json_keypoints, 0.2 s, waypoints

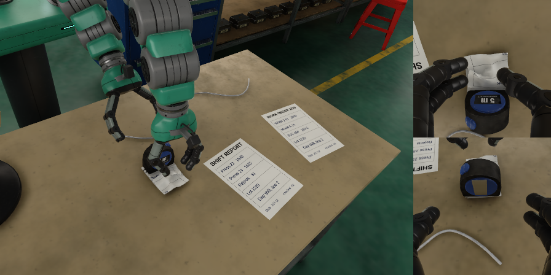R 670 -13 71, 76 -12 -64, -15 -99 0, 101, tips 0 -60 146, 12 58 146, -12 58 146. L 812 -32 66, 17 1 -99, -28 -96 -5, 33, tips 0 26 146, 12 -24 146, -12 -24 146. Camera 1099 -372 602, -39 60 -70, 74 66 14
{"right": {"points": [579.1, 1.6, 148.4, 679.4, 47.0, 71.4, 660.7, -72.2, 71.4], "thumb": [0.0, -59.7, 145.8], "index": [11.5, 58.2, 146.4], "middle": [-11.5, 58.1, 146.4]}, "left": {"points": [791.7, -32.9, 184.7, 804.5, -57.6, 65.0, 819.5, -6.7, 67.9], "thumb": [0.0, 26.0, 145.5], "index": [11.5, -24.3, 146.4], "middle": [-11.5, -24.2, 146.1]}}

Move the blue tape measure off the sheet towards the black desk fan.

{"right": {"points": [583.4, 1.8, 146.4, 683.8, 47.7, 69.6, 665.1, -72.0, 69.3], "thumb": [0.0, -59.1, 145.7], "index": [11.5, 58.6, 146.3], "middle": [-11.5, 58.4, 146.3]}, "left": {"points": [791.5, -33.7, 172.4, 804.2, -59.0, 52.7, 819.5, -7.4, 55.5], "thumb": [0.0, 25.5, 144.7], "index": [11.5, -24.4, 146.1], "middle": [-11.5, -24.7, 146.2]}}
